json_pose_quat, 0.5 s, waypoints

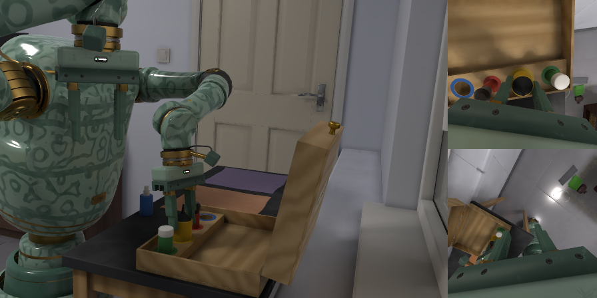R 448 -384 287, -1 0 -100, -67 -74 1, 50. L 472 -134 66, 15 -8 -99, -34 -94 2, 40. Base. Camera 839 -900 394, -34 92 -19, 93 35 5
{"right": {"position": [0.448, -0.384, 0.287], "rotation": [0.002, 0.933, -0.361, -0.005], "gripper": 0.050}, "left": {"position": [0.472, -0.134, 0.066], "rotation": [0.026, 0.981, -0.171, 0.082], "gripper": 0.040}, "base": [0.000, 0.000, 0.000]}

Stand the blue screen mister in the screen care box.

{"right": {"position": [0.448, -0.383, 0.287], "rotation": [0.001, 0.933, -0.361, -0.005]}, "left": {"position": [0.472, -0.134, 0.047], "gripper": 0.050}}
